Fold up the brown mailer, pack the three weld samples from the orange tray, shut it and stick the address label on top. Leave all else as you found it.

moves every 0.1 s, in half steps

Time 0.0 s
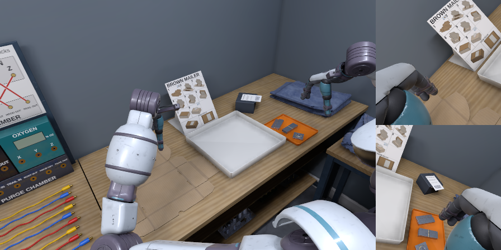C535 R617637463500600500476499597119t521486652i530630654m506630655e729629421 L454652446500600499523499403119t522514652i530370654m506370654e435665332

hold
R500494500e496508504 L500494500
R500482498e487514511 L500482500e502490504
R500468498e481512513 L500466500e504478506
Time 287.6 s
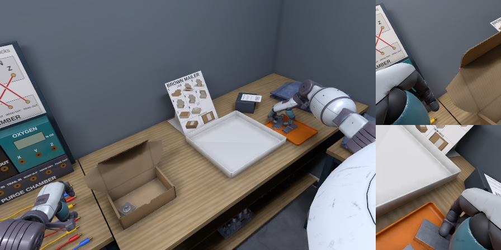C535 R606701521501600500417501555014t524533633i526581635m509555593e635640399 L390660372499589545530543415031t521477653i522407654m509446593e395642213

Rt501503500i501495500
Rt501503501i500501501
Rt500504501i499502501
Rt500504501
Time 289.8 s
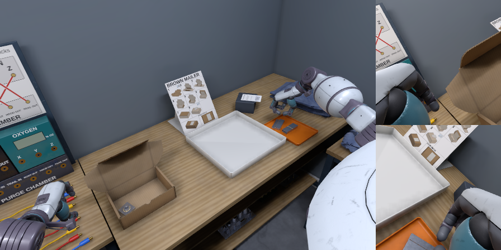C535 R606685521500600500416500555000t524543634i527572636m509555593e640634398 L390660373499590544530543415031t521477653i522407654m509446593e395642213

Rt500505500i500495500
Rt500504500i500495500
R500494500t500496499i499506499
R500488500t500491499i499511499
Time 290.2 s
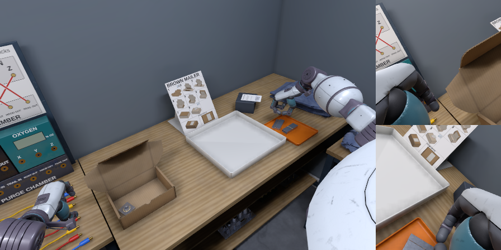C535 R606684521500600500416500555000t524544633i527571635m509555593e640634399 L390660373499590544530543415031t521477653i522407654m509446593e395642213

R500486500t500488500i498513500
Rt500488502i499512500
Rt500490502i499510500
Rt500493501
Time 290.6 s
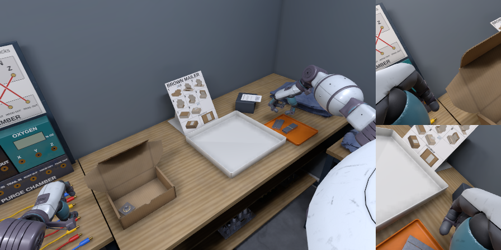C535 R606683521500600500416500555020t524530635i525586635m509555593e641633399 L390660373499590544530543415031t521477653i522407654m509446593e395642213

Rt500497499
Rt500500499i499500500
R500500500500506500500t500497499i499503500
R500502500500514498500t500493502i499506502
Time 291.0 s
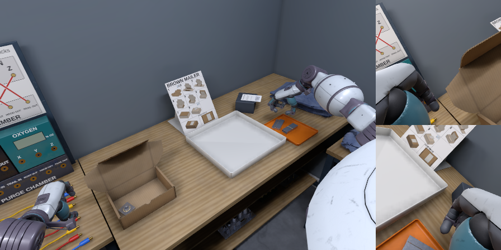C535 R605683521500600500417500556022t524528634i525588635m509555593e641634398 L390660373499590544530543415031t521477653i522407654m509446593e395642213

R500504500502524494500t498491508i498508507
R500504500502532494500t496490513i497508512
R498504500502534494500t498491514i498510516
R498502500504534494500t502489511i499509511
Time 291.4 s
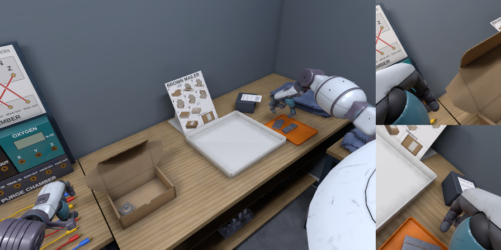C535 R606684521505600500433503574044t521515649i521603652m509555593e648635395 L390660373499590545530543415031t521477653i522407654m509446593e395642213

R496504502504534494500t502489507i500511506
R498504502504536494500t502490503i500510502
R496504502502536494500t500490501i500511501
R496504500502536492500t499489500i500510500
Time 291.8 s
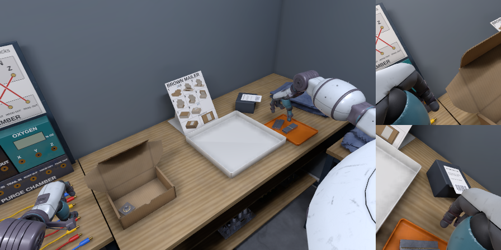C535 R605685521509600499455505589064t523501654i521617655m509555593e652635393 L390660373499590544530543415031t521477653i522407654m509446593e395642213

R498504500502534492500t498492500
R498504500504534492500
R498504500504536494500e498496502
R498504500502536494500
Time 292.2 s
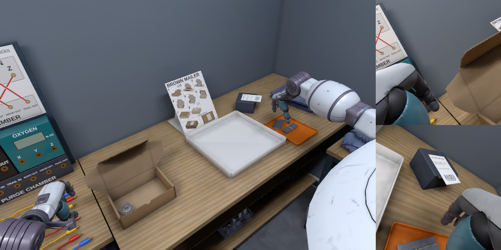C535 R605686521513599498476505597073t521495654i521622655m509555593e652635393 L390660373499590544530543415031t521477653i522407654m509446593e395642213

R500504502502534492500
R496506500502534492500
R494506500502534492500
R496504500502536492500
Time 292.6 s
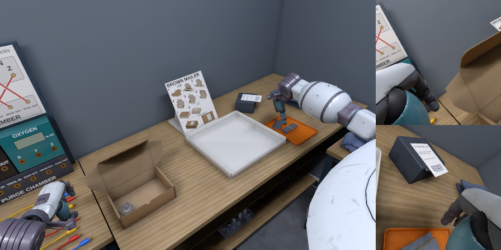C535 R605687521517598495505505600073t521495654i521622655m509555593e648636394 L390660373499590544530543415031t521477653i522407654m509446593e395642213

R498504502502536492500
R496504502502534492500
R496506500500534492500
R498506500499536490500
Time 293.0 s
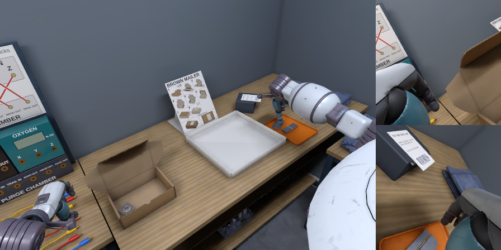C535 R605688521519598491531503595073t521495654i521622655m509555593e640637397 L390660373499590544530543415031t521477653i522407654m509446593e395642213

R498504500501536490500
R496506500502534492500
R496506500500528494500e459496516
R498504500500520494500
